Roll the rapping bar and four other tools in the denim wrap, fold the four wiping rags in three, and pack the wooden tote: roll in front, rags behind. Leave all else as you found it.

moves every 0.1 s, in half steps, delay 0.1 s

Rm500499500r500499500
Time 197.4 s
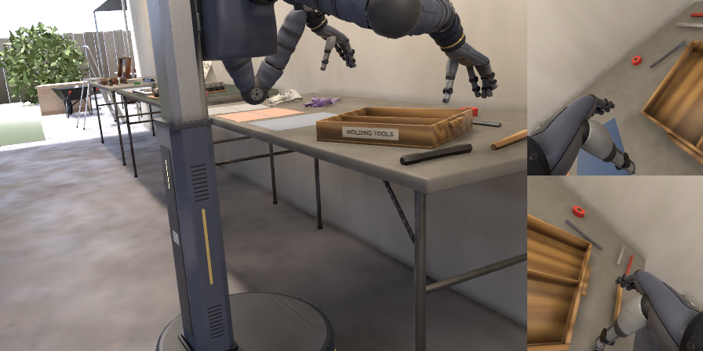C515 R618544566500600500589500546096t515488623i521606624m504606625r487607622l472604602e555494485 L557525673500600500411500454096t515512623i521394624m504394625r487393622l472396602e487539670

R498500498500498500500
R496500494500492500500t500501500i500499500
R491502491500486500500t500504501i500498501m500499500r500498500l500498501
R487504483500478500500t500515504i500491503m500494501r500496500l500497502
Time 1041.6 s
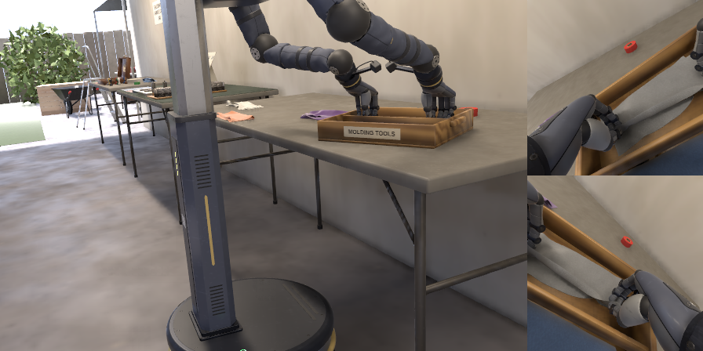C515 R612567609499599510565493576000t516544621i521558624m504558624r488556622l473557609e543494534 L576567642510599501436507424000t515457622i521444625m505445624r488449622l473448609e498507680

L498500496500500502500t500506502i500498500m499497501r500493500l500495500
R498500500 L498502498t500509502i500496500m499495501r500492500l500493500
Rt500503499i500496499m500499500r500501500l500501500 L498502500t500509501i500495500l500494500
R498500498498498500500t499494502i500500501m500502501r500504500l500505500 L498500498m500497500r500496500l500494500
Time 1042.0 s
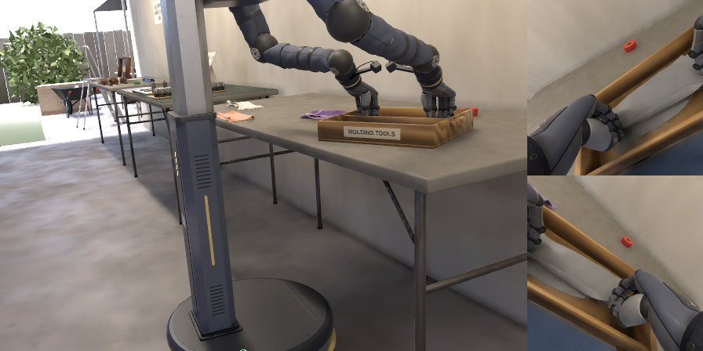C515 R612567609499599510565493576000t516544621i521558624m504558624r488556622l473557609e543494534 L576567642509600501436507424007t515464624i521442625m504441625r488441622l473441609e499507679

Rt499489503i500503501m500504501r500506500l500507500 L498500496i500497500m500498500r500497500
Rt499486503i500506501m500505501r500507500l500507500 L498500496t500503500i500497500m500497500r500496500l500496500
Rt499490502 L496498496498500500500m500497500
R498500498498500502500m500503500r500504500l500503500 L496496496498500502500t500503500i500497500m500496500r500497500l500497500
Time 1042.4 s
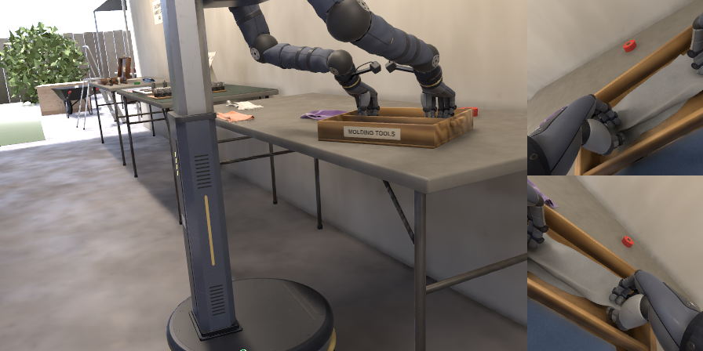C515 R612567609499600509564493577015t515532624i521562625m504562625r488563622l473565609e543494534 L575567641509600501436507424016t515469624i521438625m504438625r488437622l473435609e498507679

R498496498t500497500i500502500m500502500l500502500 L498496498498500502500
R498490498496502502500t500498500i500502500m500503500r500503500l500503500 L498490500498500502500t500503500i500497500m500498500r500498500l500498500
R498480498496502504500m500502500 L498480500496500502500
R498470498494500504500t500498500i500502500m500502500r500502500l500502500 L496470498494500504500i500498500m500498500r500498500l500498500
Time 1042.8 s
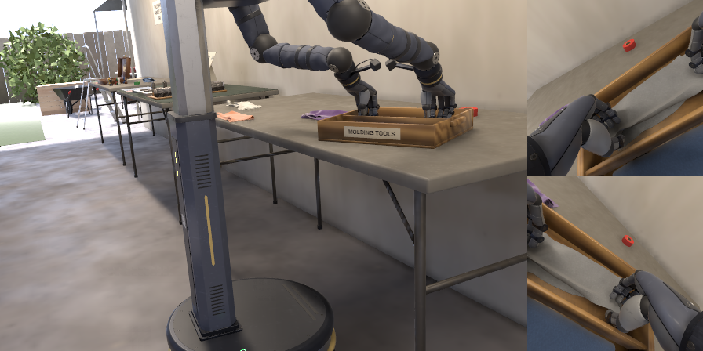C515 R612565608498600507565496576022t515528624i521565626m504566625r488566622l473568609e544494534 L575565641508600499436504424022t515472624i521435625m504435625r488434622l473432609e498507679

R500456500 L498456498494500504500
R502446504496500502500t500498500i500502500m500502500r500501500l500502500 L502444502496500504500t500502500i500499500r500498500l500498500e509496513
R505436508m500501500r500501500 L504434504i500499500e515494515
R507428510t500498500m500501500r500501500 L504430504i500498500m500499500l500498500
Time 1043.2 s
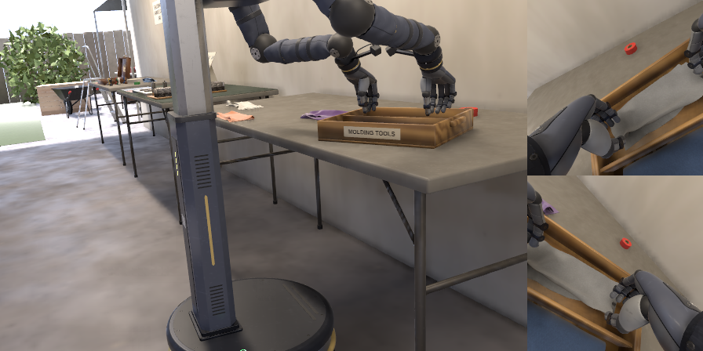C515 R612555609496600504565500576026t515526624i521567626m504568625r488568622l473570609e545492532 L575555641505600496436500424025t515473624i521433625m504433625r488432622l473430609e498507681

R507430510i500501500m500501500r500501500l500501500 L506432506i500499500r500499500
R507436508r500501500 L506436506t501501500i500499500m500499500
R504452506 L504452504
R502470502500500502500 L502470504
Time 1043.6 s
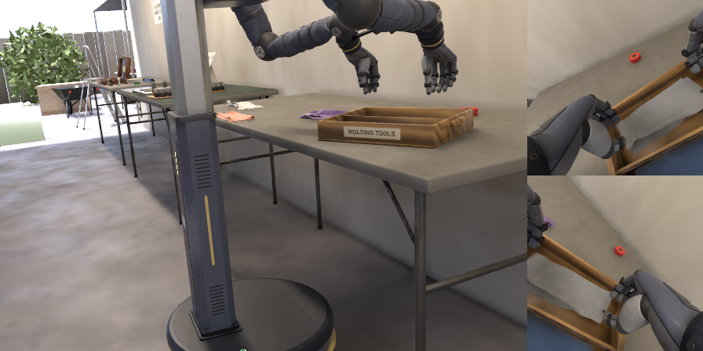C515 R613541610496600504565500576028t514525624i521568626m504569625r488569622l473571609e548489530 L576541642505600495435500424028t515475624i521432625m504432625r488431622l473429609e501505683

R502486502 L502486502
hold
R500500500
hold
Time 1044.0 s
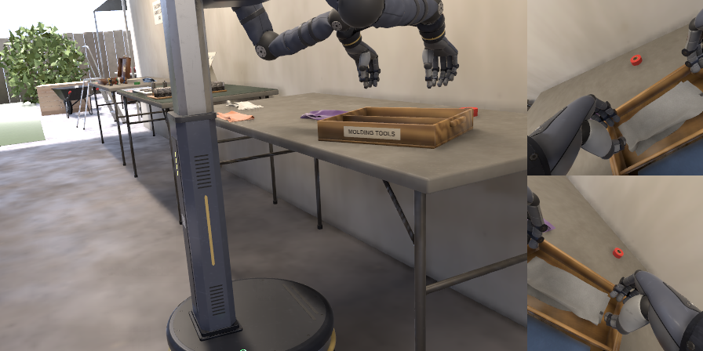C515 R613539610495600504565500576029t514525624i521569626m504569625r488569622l473571609e549487529 L576538642505600496436500424028t515475624i521431625m504432625r488431622l473429609e502505683

B500500501
B500500508
B500500521
L498500502 B500500536
R498500506 L498500504 B500500549
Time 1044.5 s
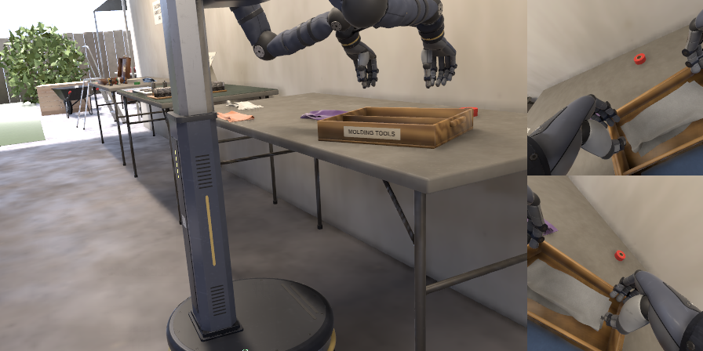C515 R614539616495600504562500579029t514525624i521569626m504569625r488569622l473571609e551487531 L575538646505600496439500421028t515475624i521431625m504432625r488431622l473429609e501505683

B500500560
L498500504 B500500568
B500500573
R500500502500498500500 B500500575
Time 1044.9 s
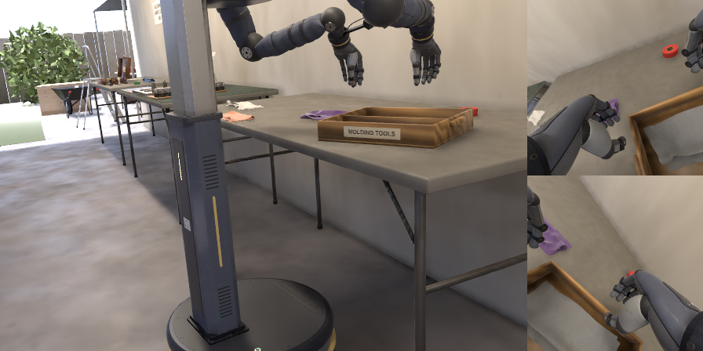C515 R611539642494600503546500589029t514525624i521569626m504569625r488569622l473571609e565488546 L568538665506600497454500411028t515475624i521431625m504432625r488431622l473429609e489505688

B500500573
B500500567
B500500559
R500498496 B500500548
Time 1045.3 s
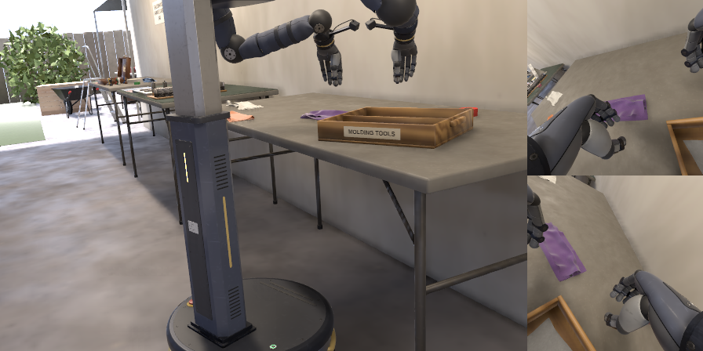C515 R603539672493600501526500597029t514525624i521569626m504569625r488569622l473571609e577488569 L555539684506600498473500404028t515475624i521431625m504432625r488431622l473429609e473505690

B500500535
R502500496 L502498498 B500500521
hold
R502500496500502500500 L502500498
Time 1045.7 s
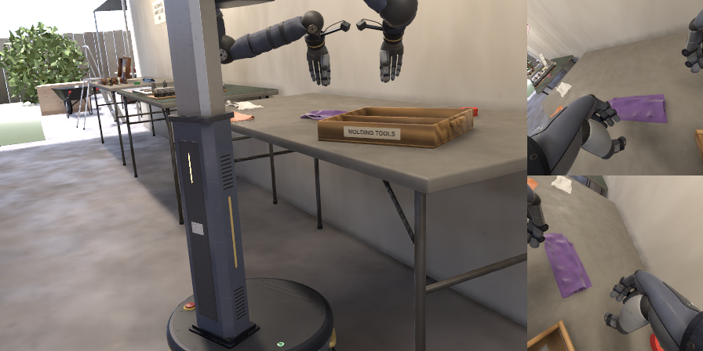C515 R597539683493600501517500599029t514525624i521569626m504569625r488569622l473571609e582487581 L549538692507600499482500402028t515475624i521431625m504432625r488431622l473429609e465505690

L502500498
hold
hold
hold
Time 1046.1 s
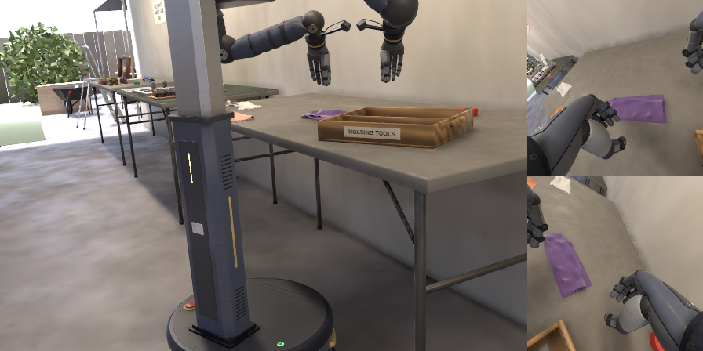C515 R597539682493600501518500598029t514525624i521569626m504569625r488569622l473571609e582487580 L549538691506600499482500402028t515475624i521431625m504432625r488431622l473429609e465505690

R496502506500504500500 L499502512500504500500
R491506511500510500500 L496506526500510500500
R481512519500518500500 L494512551500518500500
R474516530500524500500 L491516571500524500500
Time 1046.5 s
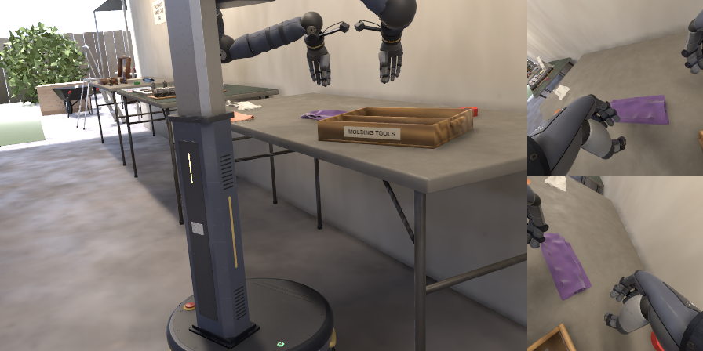C515 R596540684493600501523500597029t514525624i521569626m504569625r488569622l473571609e581489581 L549539695506600498477500403028t515475624i521431625m504432625r488431622l473429609e464505692

R469518536500528500500 L488520583500528500500
R467520537500530500500 L488520585500530498500
R467522537500532498500 L492522585500532498500e454476563
R467522537500532498500 L494522587500532500500e460470563
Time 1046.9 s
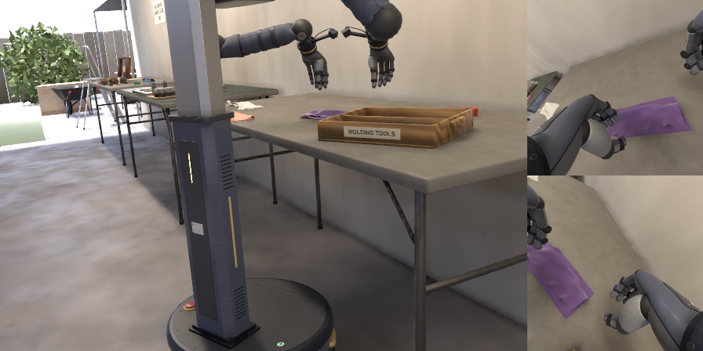C515 R590544691493600503543500590029t514525624i521569626m504569625r488569622l473571609e574495587 L547544712506600497457500410028t515475624i521431625m504432625r488431622l473429609e454502704

R467522539500530500500 L492520589500532500500
R469522538500530500500 L490520589500530498500
R469520536500530498500 L490520585500530498500
R470518532500528498500 L490520579500528500500
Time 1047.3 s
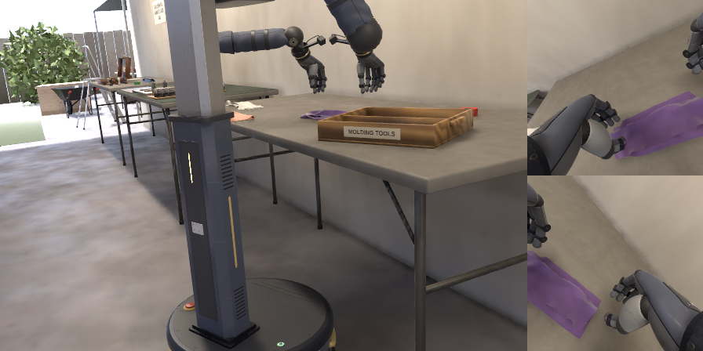C515 R583548700494600504562500578029t514525624i521569626m504569625r488569622l473571609e564502597 L545548731505600496438500422028t515475624i521431625m504432625r488431622l473429609e447496716

R478512522500520500500 L492514557500520500500
R487508513500512500500 L496508534500512498500
R496504504500506500500 L499504514
L500502504500502500500
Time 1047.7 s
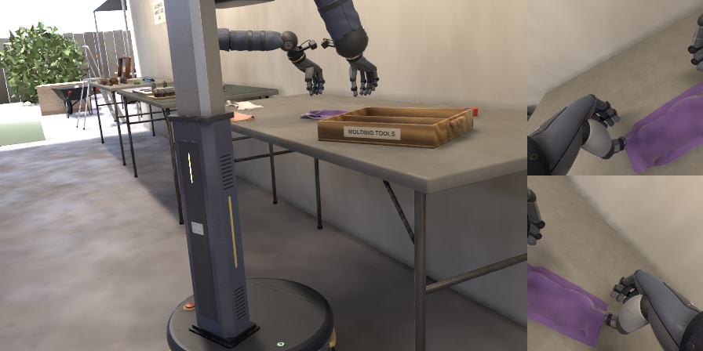C515 R579551704495600505572500569029t514525624i521569626m504569625r488569622l473571609e556505604 L544551742505600495428500431028t515475624i521431625m504432625r488431622l473429609e444491722

hold
hold
R500506500 L498504498
R500512502 L498510496
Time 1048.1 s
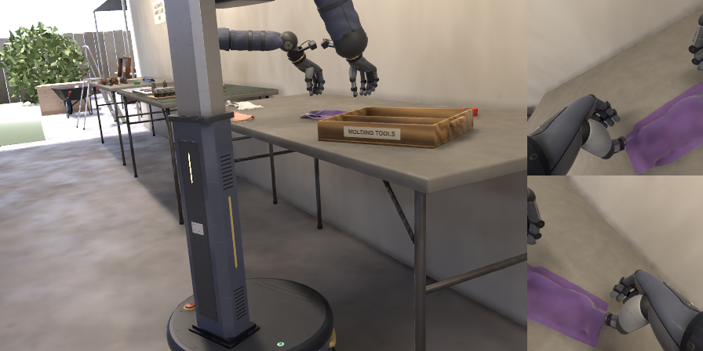C515 R579551704495600505572500569029t514525624i521569626m504569625r488569622l473571609e556506604 L544551742505600495427500431028t515475624i521431625m504432625r488431622l473429609e444491722

R498518500498500502500 L498518496498500502500
R498524500496500502500 L498526498496500504500
R498530500496500504500 L500532498496500504500
R498534500496500504500 L500534496496500504500
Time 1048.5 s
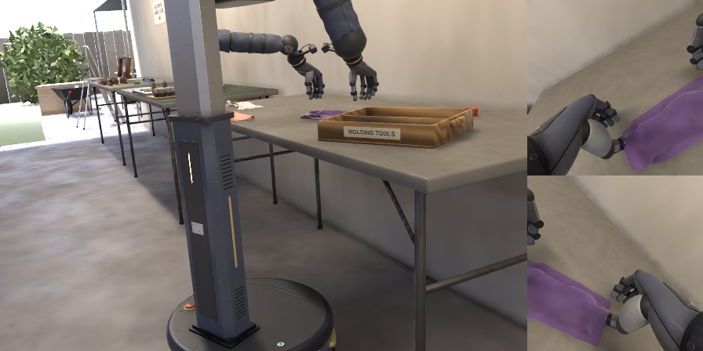C515 R579555704494600503572503569029t514525624i521569626m504569625r488569622l473571609e555506605 L543556741503600493427497431028t515475624i521431625m504432625r488431622l473429609e444492721

R498532500 L500534494496500504500
R498530502498500502500 L500530496496500502500
R498524500498500502500 L500522496498500502500
R500514502498500502500 L500514498
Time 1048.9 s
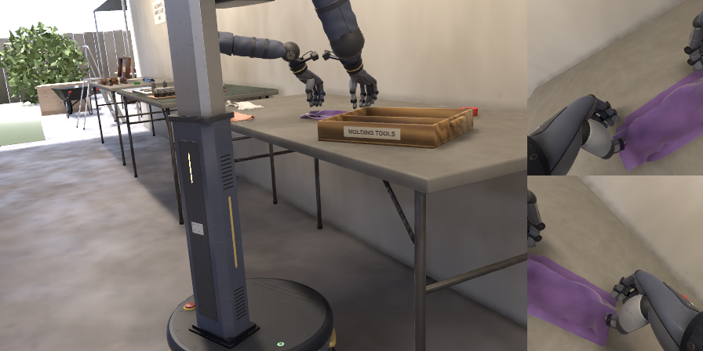C515 R578562704491600501572506569029t514525624i521569626m504569625r488569622l473571609e554506606 L543562740500600490427494431028t515475624i521431625m504432625r488431622l473429609e447493719

R500506500 L500508500
hold
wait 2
R500502500 L500500500
R498506500 L500504500
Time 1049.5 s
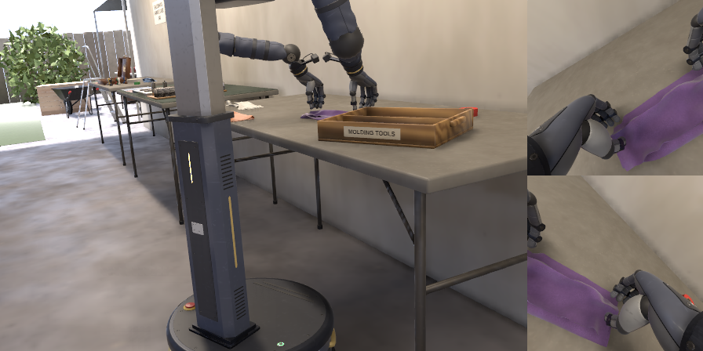C515 R578563704490600500572507569029t514525624i521569626m504569625r488569622l473571609e554506607 L543564740500600491428493431028t515475624i521431625m504432625r488431622l473429609e448494719

R498508500 L500508500e500498504
R500510500502500498500 L500510500500500498500e500498502
R500510500 L500510502
R500510500 L500510500
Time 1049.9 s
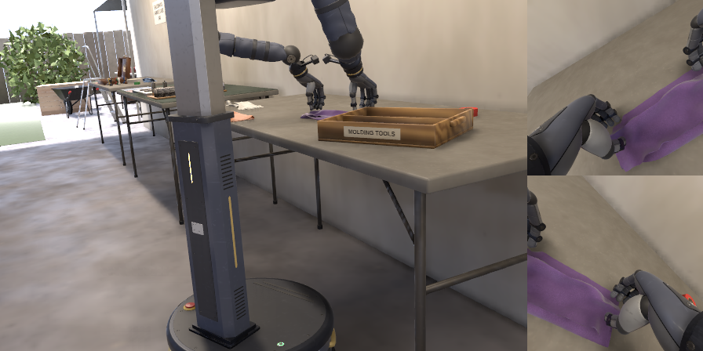C515 R578565704491600501572506569029t514525624i521569626m504569625r488569622l473571609e553506607 L543565740500600491427494431028t515475624i521431625m504432625r488431622l473429609e448494719

R500512500 L500510500502500498500
R500512500502500498500 L500510498
R500512500 L500512498
R498512498 L500512498502500498500
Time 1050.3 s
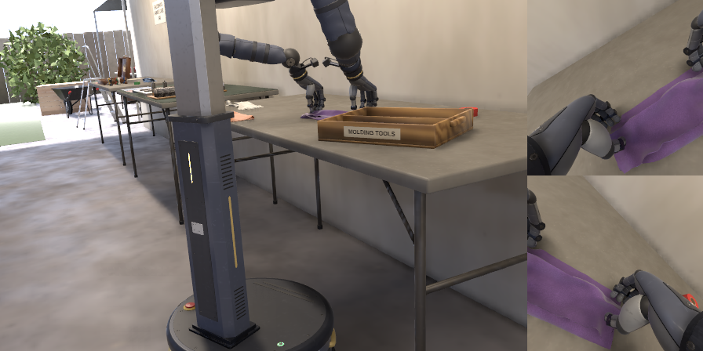C515 R578568704492600501572505569029t514525624i521569626m504569625r488569622l473571609e553506607 L543568740501600491427495431028t515475624i521431625m504432625r488431622l473429609e448494718

R500510498502500500500 L498510498
R500510498 L498508500
L500506500
R500502500
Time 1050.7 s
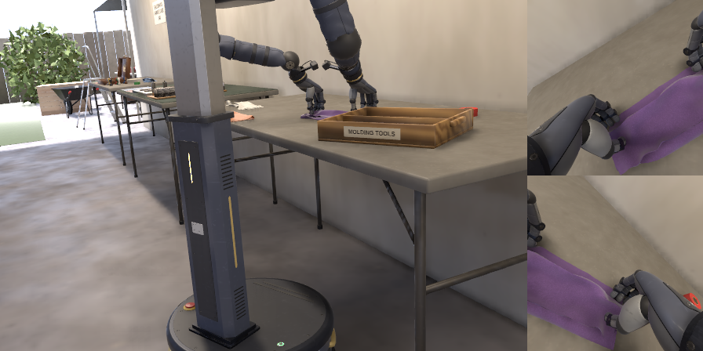C515 R578570704492600502572504569029t514525624i521569626m504569625r488569622l473571609e552506607 L543570740502600492427496431028t515475624i521431625m504432625r488431622l473429609e448495717

hold
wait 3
L500500502
hold
hold
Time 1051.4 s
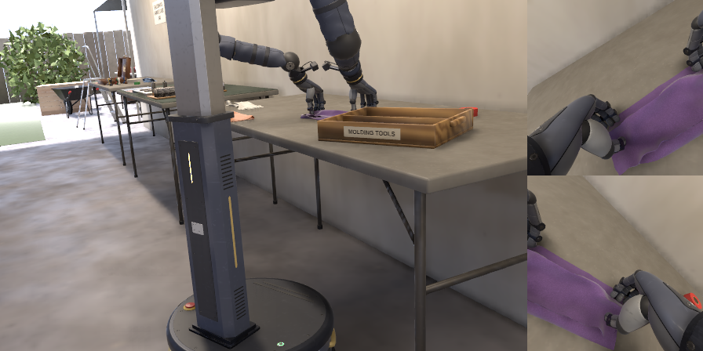C515 R578570704492600503572504569029t514525624i521569626m504569625r488569622l473571609e552506607 L543570740502600492427496431028t515475624i521431625m504432625r488431622l473429609e448495717

hold
Rt501502500i500498500m500499500r500498500l500498500 Lt500499500r500504500l500504500
Rt501507498i500496499m500498499 Lt500493498i500504499m500502499r500506500l500506500
Rt500502500i500499500m500499500 Lt501486497i500507499m501504499
Rt500506499i500497499m500498500 Lt501484496i500508498m501505499
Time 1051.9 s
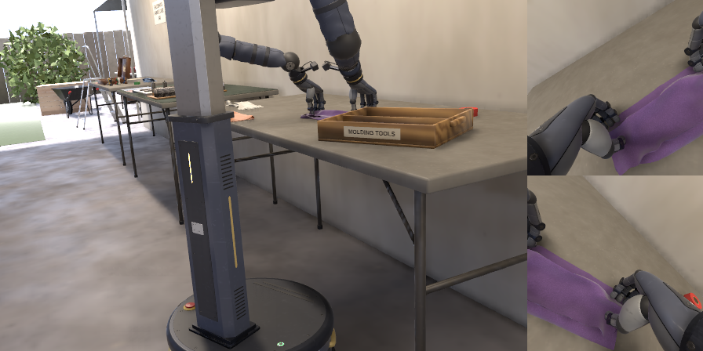C515 R578570704492600503572504569023t515529624i521566625m504567625r488568622l473569609e552506607 L543570740502600492427496431023t515471623i521433625m504433625r488435622l473433609e449495717

Rt500501501i500498500m500497500r500497500l500497500 Li500506499
Rt500502500m500499500 Lt500493498i500505499m500504499r500503500l499503500
Rt500498501i500501501m500499500r500499500l500499500 Lt500496499
Rt500502499i500499500m500499500r500495500l500495500 Lm500503500r500504500l500504500
